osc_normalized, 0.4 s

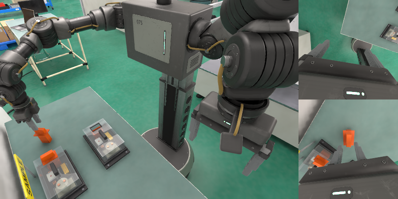R 651 -259 134, -1 0 -100, -59 -81 1, 36. L 422 455 406, 0 0 -100, 0 -100 0, 110. Base. Camera 662 484 719, -55 -52 -65, -68 74 -2

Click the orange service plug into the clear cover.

[0.017, -0.021, -0.065, 0.004, -0.001, -0.277, 0.34, 0.000, 0.000, 0.000, 0.000, 0.000, 0.000, -1.00, 0.000, 0.000, 0.000]
